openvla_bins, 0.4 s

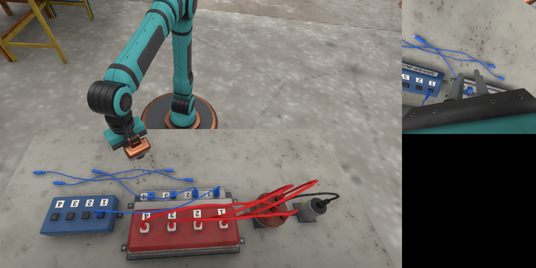R -228 60 648, 1 67 75, 79 -46 41, 24. Base. Camera 720, 8 -59 -81

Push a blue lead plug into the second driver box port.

72 130 123 169 45 97 56 128 128 128
